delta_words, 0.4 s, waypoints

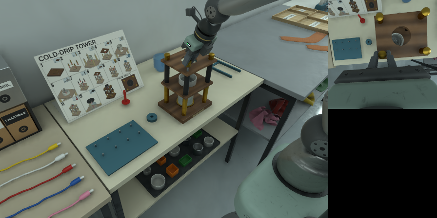R 93 400 718, -27 91 32, 75 0 66, 24. Base. Camera 690, 0 66 75, 100 -1 0

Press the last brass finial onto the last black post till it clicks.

R right 1 down 7 near 2 close 11
